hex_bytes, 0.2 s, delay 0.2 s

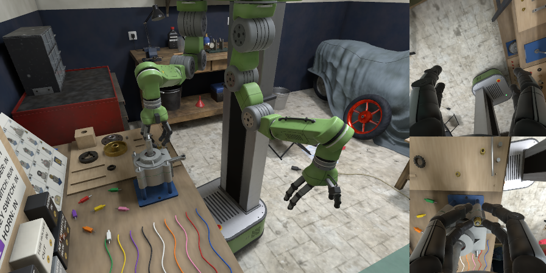R -183 483 753, 0 100 1, 90 -1 44, 16, tips 18 -16 146, 18 15 146, -18 16 147, -18 -16 147. L 340 575 535, 0 100 0, -100 0 -3, 126, tips 18 74 147, 18 -74 147, -18 -74 147, -18 74 147. Base. Camera 645, 0 52 85, 100 1 0

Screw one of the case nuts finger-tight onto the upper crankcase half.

7F27A97FF7EF802302DF6800800800800800800800800800800800800800800800800800800000800800800800800800800800800800800800800800800
